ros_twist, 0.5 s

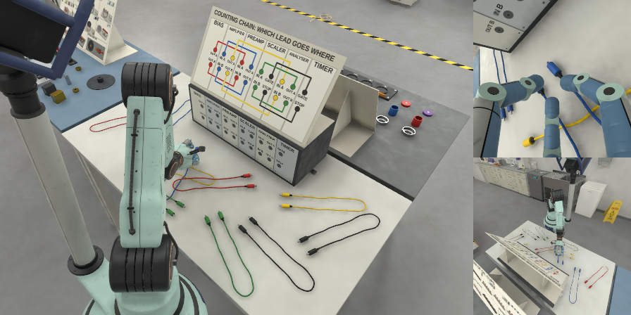R 406 351 52, 73 38 -57, -50 -26 -82, 22, tips 0 -19 147, 17 10 146, -17 10 146. Base. Camera -130 -355 925, 52 46 -72, 66 -75 0

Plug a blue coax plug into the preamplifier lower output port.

twist: {linear: {x: 0.055, y: 0.030, z: -0.048}, angular: {x: 0.03, y: -0.06, z: 0.00}}
gripper: {position: 0.023}
thumb: {thumb_x: 0.000, thumb_y: 0.000, thumb_z: 0.000}
index: {index_x: 0.000, index_y: 0.000, index_z: 0.000}
middle: {middle_x: 0.000, middle_y: 0.000, middle_z: 0.000}
cmd_vel: {linear: {x: 0.000, y: 0.000}, angular: {z: 0.000}}
